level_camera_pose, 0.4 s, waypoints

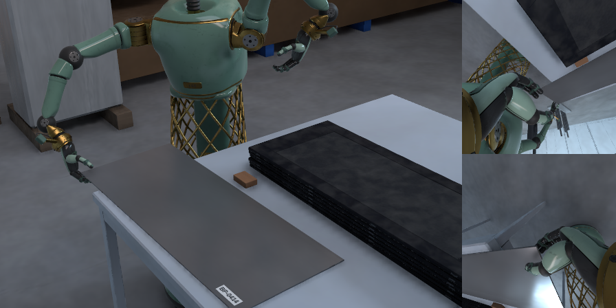R -448 904 1686, 85 12 -51, -10 99 6, 32, tips 13 18 105, 18 61 105, 4 63 105. L 113 625 1799, -81 11 -57, 12 -93 -35, 39, tips 12 -14 104, 18 -65 105, 3 -66 105. Camera 904, -2 45 89, 100 4 0
R388726671585512449490599506032t500500500i500500500m500500500 L528656700419511443512407465039t500500500i500500500m500500500

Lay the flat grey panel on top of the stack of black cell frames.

R393726669585512448490599506034t500498499i500502500
